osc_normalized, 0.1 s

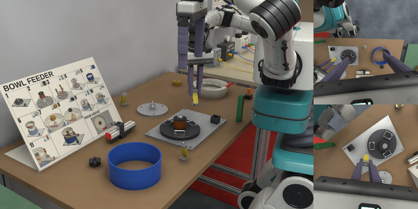R 377 32 143, 0 0 -100, 79 62 0, 21. L 298 327 363, 0 0 -100, 0 100 0, 128. Base. Camera -25 1279 640, 38 -84 -39, -91 -42 0

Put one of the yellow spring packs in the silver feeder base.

[0.000, 0.000, 0.000, 0.000, 0.000, 0.000, 0.99, 0.000, 0.000, 0.000, 0.000, 0.000, 0.000, -1.00, -0.057, 0.000, 0.000]
